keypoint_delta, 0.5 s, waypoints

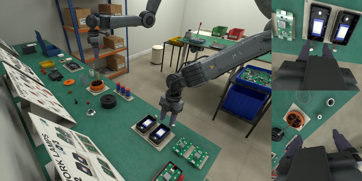R -270 365 963, 0 100 0, -18 0 98, 94. L 149 508 479, -8 99 -8, -70 0 72, 40. Base. Camera 575, 0 57 82, 100 0 0

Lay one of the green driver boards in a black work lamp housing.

R500500500499500501499500501 L537504384522503521518502517 B500500500
